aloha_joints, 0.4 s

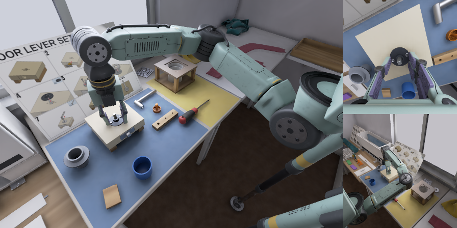R joints 15 99 -80 95 100 -99 -76, 665 287 88, 1 0 -100, -39 -92 0, 43. Torso joints 567. Base. Camera 302 421 504, 44 -50 -75, -72 -69 4
[0.260, 1.728, -1.389, 1.655, 1.740, -1.735, -1.319, 0.36, 0.567, 0.000, 0.000, 0.000]

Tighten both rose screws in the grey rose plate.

[0.260, 1.742, -1.404, 1.648, 1.757, -1.717, -1.060, 0.43, 0.567, 0.000, 0.000, 0.000]
